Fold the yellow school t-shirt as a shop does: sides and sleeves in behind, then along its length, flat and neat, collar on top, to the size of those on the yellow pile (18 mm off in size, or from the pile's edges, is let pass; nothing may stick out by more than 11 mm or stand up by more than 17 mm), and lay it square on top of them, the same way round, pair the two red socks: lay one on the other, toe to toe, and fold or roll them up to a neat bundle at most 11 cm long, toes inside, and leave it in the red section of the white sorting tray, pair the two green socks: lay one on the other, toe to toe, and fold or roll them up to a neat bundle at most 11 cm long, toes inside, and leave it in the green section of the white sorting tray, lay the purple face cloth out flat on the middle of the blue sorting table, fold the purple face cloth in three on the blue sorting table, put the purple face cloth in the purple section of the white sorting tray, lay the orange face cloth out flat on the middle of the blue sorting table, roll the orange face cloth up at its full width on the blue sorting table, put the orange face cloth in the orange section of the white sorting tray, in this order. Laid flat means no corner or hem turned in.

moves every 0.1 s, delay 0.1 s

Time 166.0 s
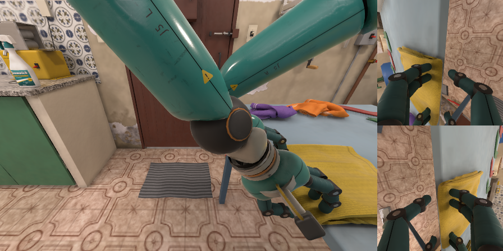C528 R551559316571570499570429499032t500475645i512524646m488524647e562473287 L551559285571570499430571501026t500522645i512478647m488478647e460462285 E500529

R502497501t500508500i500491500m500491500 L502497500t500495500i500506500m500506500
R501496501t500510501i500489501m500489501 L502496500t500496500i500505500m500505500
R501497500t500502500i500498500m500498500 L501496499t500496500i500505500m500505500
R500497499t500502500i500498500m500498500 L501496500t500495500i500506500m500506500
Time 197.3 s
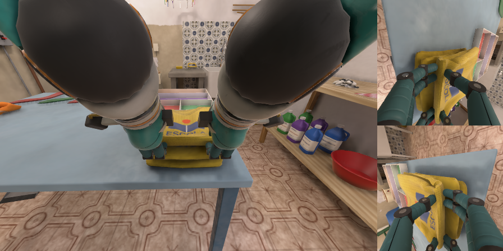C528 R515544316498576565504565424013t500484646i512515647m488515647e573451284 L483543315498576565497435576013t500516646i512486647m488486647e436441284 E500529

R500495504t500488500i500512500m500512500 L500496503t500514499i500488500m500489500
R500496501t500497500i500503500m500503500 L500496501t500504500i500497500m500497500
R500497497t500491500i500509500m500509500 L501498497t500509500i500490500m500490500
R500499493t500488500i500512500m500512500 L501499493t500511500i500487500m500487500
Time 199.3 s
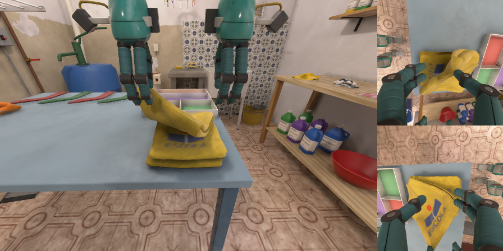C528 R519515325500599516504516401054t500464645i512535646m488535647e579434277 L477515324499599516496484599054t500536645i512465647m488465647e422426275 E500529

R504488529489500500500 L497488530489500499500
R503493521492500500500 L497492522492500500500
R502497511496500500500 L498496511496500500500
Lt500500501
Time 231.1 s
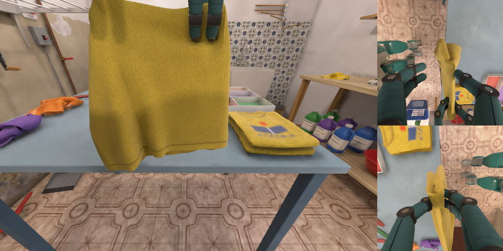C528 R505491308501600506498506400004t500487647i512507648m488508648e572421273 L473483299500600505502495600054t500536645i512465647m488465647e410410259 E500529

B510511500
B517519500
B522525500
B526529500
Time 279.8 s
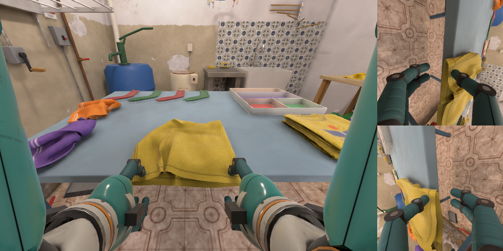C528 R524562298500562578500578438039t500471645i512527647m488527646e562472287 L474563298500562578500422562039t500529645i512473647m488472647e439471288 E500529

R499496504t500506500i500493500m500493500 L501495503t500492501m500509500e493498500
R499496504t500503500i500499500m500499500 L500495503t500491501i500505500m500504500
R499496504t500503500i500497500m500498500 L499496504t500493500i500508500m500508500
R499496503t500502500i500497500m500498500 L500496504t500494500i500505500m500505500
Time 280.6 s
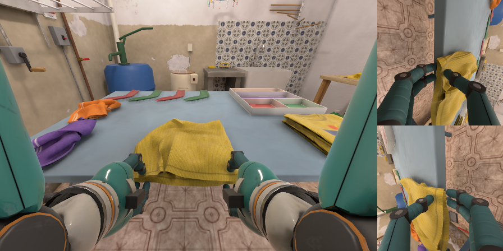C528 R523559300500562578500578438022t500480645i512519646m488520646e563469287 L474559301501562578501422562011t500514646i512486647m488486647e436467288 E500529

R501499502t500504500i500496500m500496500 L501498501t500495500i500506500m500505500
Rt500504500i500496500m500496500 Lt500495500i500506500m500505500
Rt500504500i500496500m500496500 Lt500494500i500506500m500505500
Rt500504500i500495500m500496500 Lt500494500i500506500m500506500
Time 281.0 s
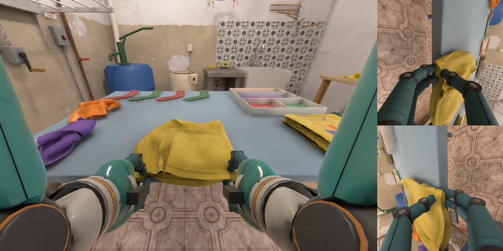C528 R524559301500562578500578438013t500485645i512514646m488515646e564468287 L474559301501562578501422562000t500509646i512492647m488491647e436467288 E500529

Rt500504500i500495500m500496500 Lt500494500i500506500m500506500
Rt500504500i500495500m500496500 Lt500498499i500508499m500507499
R500500500t500505500i500494500m500496500 Lt500495498i500504498m500503499
Rt500505500i500494499m500495500 Lt500491496i500507496m500506497
Rt500501499i500493499m500495500 Lt500488495i500508496m500507497
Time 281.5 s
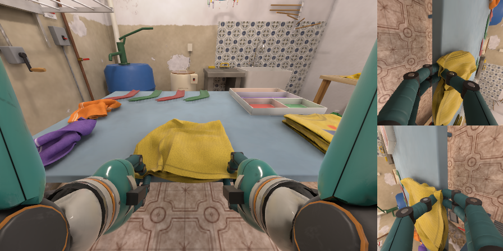C528 R524559301500562578500578438008t500487646i512511648m488511647e564468287 L474559301501562578501422562000t500510647i512494649m488494648e436467288 E500529

Ri500492499m500495500
Ri500493499m500494500
Ri500493499m500494499
Rm500493499
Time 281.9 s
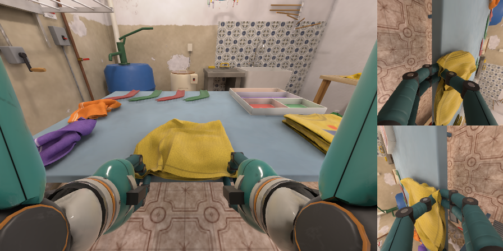C528 R524559301500563578500578437004t500485646i512506648m488507648e564468287 L474559301501562578501422562000t500509647i512493648m488494648e436467288 E500529

Rt500504499i500496498m500496498
Rt500507497i500493496m500495497
Rt500510496i500491496m500493496
hold
Rt500507498i500494498m500495499
hold
Rm500495498
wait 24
R500497501 L499498500
R501493500 L499494499499499500500
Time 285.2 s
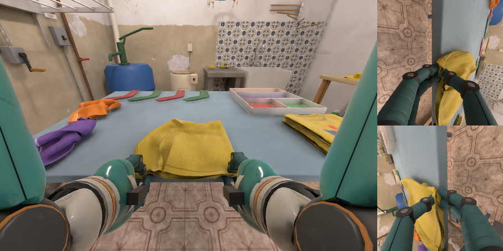C528 R524559301500563578500578437002t500486646i512504647m488505647e564468287 L474559301501562578501422562000t500508647i512493648m488494648e436467288 E500529

R501488501499501500500 L499489499498499500500e489492499
R500484502497501500500 L499486501497500500500i500508497m500507497e480490498
R499483502495500500500t500508497m500495498 L498484503495500500500t500488495i500509496m500508496
R499484502495499500500i500493497m500494498e508475497 L498483504495500500500
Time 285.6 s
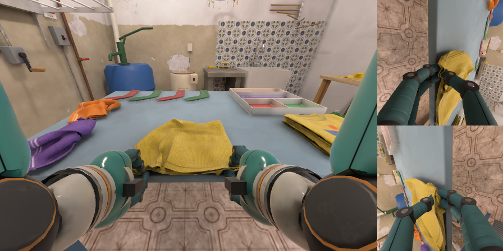C528 R524554301501564577499577436001t500486646i512504647m488505646e565463287 L474554301500564577501423564000t500508647i512494648m488494648e431464287 E500529

R501484504494500500500t500509496e508474496 L497483504494500500500
R501483504493500500500e510473495 L496484505493500500500
R500484504493500500500i500492496m500494497e511475495 L495485505493500500500
R500484505493500500500e511476493 L495484506493500500500
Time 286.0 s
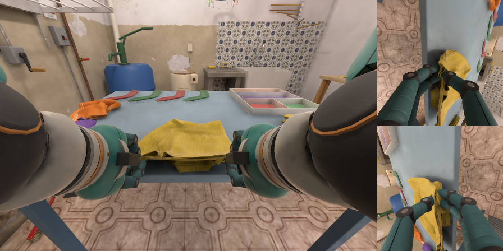C528 R524547302501571571500571429000t500487646i512504647m488504647e569452285 L472548302500571571501429571000t500507647i512494648m488494647e425453285 E500529

R501486506493500500500e511477492 L495484507493500500500
R501486507493500500500e510477491 L496485507493500500500
R501486508493500500500e509478491 L496486507493500500500
R500485508493500500500e509479491 L497485507493500500500
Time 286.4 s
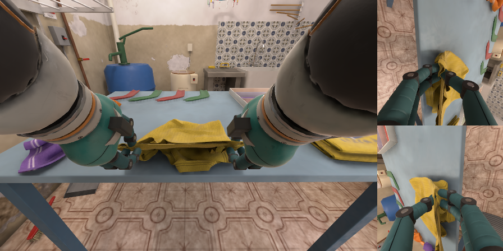C528 R524540305501578562499562422000t500487646i512504647m488505647e575440281 L470540305500579562501438579000t500507647i512494648m488494647e418440280 E500529

R500485508493500500500e508480491 L496484507493500500500
R500485509493500500500e506480491 L496484507493500500500
R500485509493500500500e505482491 L496485508493499500500
R501486509493500500500e505484491 L497486509493499500500
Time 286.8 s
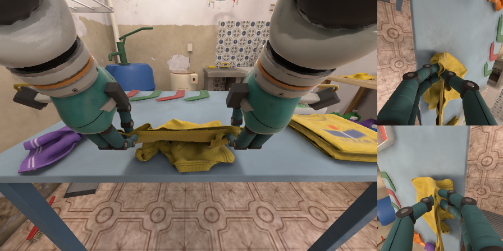C528 R524534308500584554500554416000t500487645i512504647m488505647e577431277 L469534308500585553501447585000t500507647i512494648m488494647e415431276 E500529

R501485510493500500500e504484491 L497486511493500500500
R501486510493500500500e503487492 L497487511493500500500
R501487511493501500500e503489493 L497487511493500500500
R501486512493500500500t500508497 L498486511493500500500
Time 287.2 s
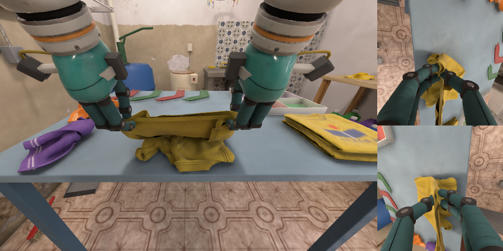C528 R524528312500589545499545411000t500487645i512504647m488505647e579425274 L468528312500590544500456590000t500507647i512494648m488494647e414425272 E500529

R501487512492500500500 L498487511492500500500
R500487511493500500500 L498488511493500500500
R501488510494500500500 L498490511494500500500
R501491509495500500500 L499491509495500500500
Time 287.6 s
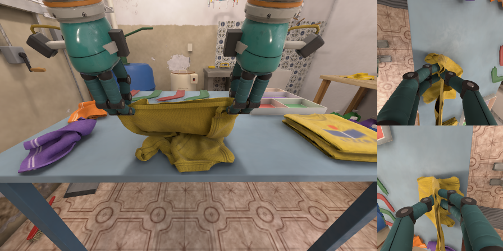C528 R524522317500594535499535406000t500487645i512504647m488505647e580424272 L467522317500594535500465594000t500507647i512494648m488494647e413423270 E500529

R501494507496500500500 L499493507496500500500
R500495505497500500500 L499494505497500500500
hold
L499499501
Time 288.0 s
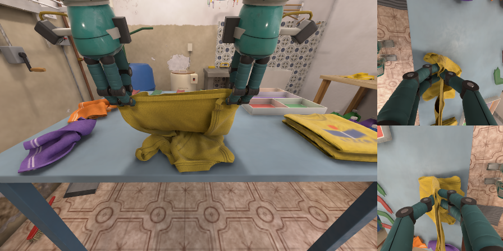C528 R524519319500595530499530405000t500487645i512504647m488505647e581424272 L467520319501595530500470595000t500507647i512494648m488494647e412423270 E500529

hold
R501500500
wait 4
B501500500
B506500500
L499501500 B517500500
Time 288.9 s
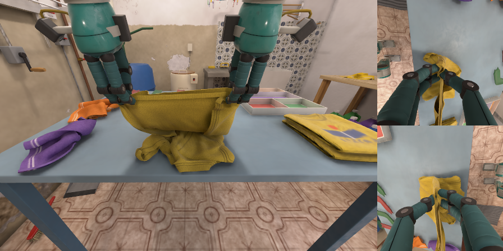C528 R524519319500595530499530405000t500487645i512504647m488505647e581424273 L467519320501596530500470596000t500507647i512494648m488494647e412423271 E500529

B530500501
B542500501
B551500501
B558500501
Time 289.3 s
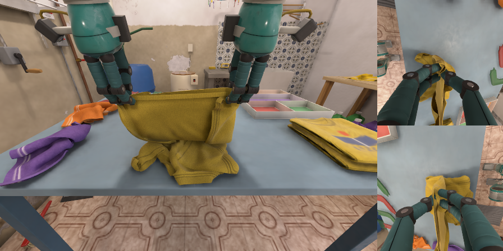C528 R524519319500595530499530405000t500487645i512504647m488505647e581424276 L467519319501596530500470596000t500507647i512494648m488494647e412423274 E500529

B562500501
B565500501
B565500501
B562501502
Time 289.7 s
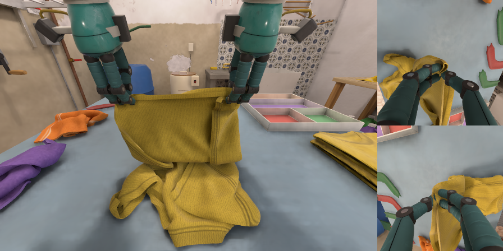C528 R524519319500595530499530405000t500487645i512504647m488505647e581424276 L467519319501596530500470596000t500507647i512494648m488494647e412423274 E500529

B557501501
R500499498 B549500501
B540500501
B530500501
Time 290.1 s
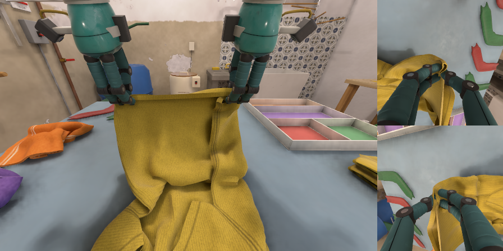C529 R524519319500595530499530405000t500487645i512504647m488505647e581424274 L467520319501596529500471596000t500507647i512494648m488494647e412423272 E500529

B518500500
hold
hold
B500500500
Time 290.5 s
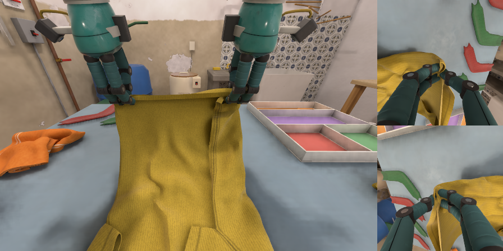C529 R524519319500596530499530405000t500487645i512504647m488505647e581424272 L467520319501596529500471596000t500507647i512494648m488494647e412423270 E500529

hold
hold
hold
R500499499 L500499499
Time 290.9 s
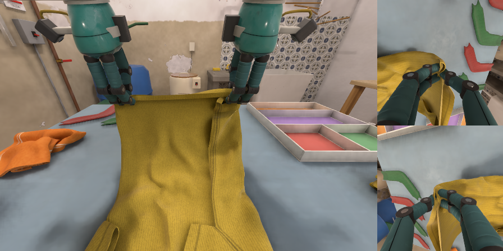C529 R524520319500595530499530405000t500487645i512504647m488505647e581424272 L467520319501596529500471596000t500507647i512494648m488494647e412423270 E500529

hold
hold
hold
hold
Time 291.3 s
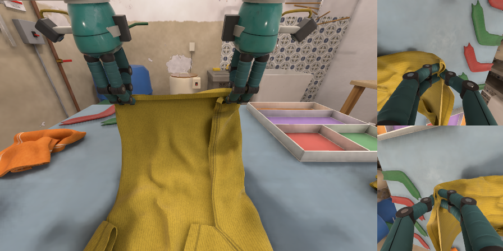C528 R524519319500595530499530405000t500487645i512504647m488505647e581424272 L467519319501596530500470596000t500507647i512494648m488494647e412423270 E500529

hold
hold
hold
hold
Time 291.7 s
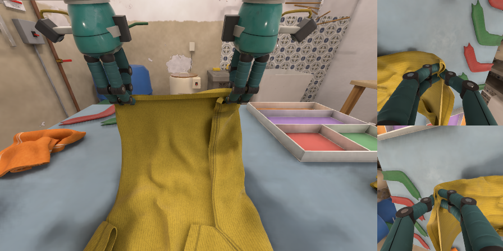C528 R524519319500595530499530405000t500487645i512504647m488505647e581424272 L467519319501596530500470596000t500507647i512494648m488494647e412423270 E500529

hold
R500503504 L499503504
R501506508 L499506508
R501511513 L500510513
R501514516 L500513517
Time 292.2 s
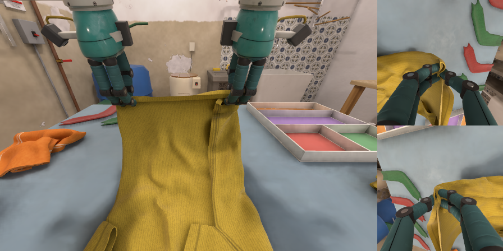C528 R524522322500595530499530405000t500487645i512504647m488505647e580426274 L467522323501596529500471596000t500507647i512494648m488494647e413426272 E500529

R502516517 L501515518
R502515516 L501514518
R502514516 L501514517501501500500
R500515516 L500514517
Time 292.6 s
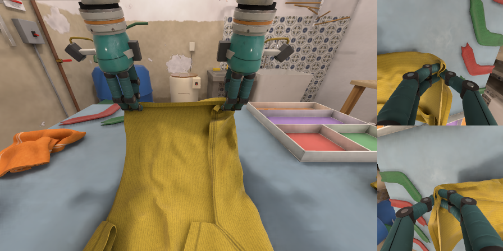C528 R525528329500595530499530405000t500487645i512504647m488505647e578432277 L467528330501596530501470596000t500507647i512494648m488494647e416431276 E500529

R499516516500501500500 L500515516500500500500
R500517516 L500517515
R500517516499500500500 L501518515
R500517515 L500518514499500500500
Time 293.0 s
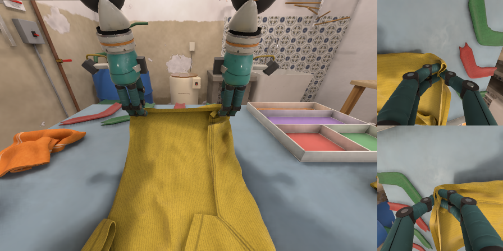C528 R525535336500596529499529404000t500487645i512504647m488505647e575439281 L468535336501596529501471596000t500507647i512494648m488494647e419438280 E500529

R500517514499500500500 L500517514
R499517514 L500518514499500500500
R499518513 L500520514
R500519513499500500500 L500521514499500500500
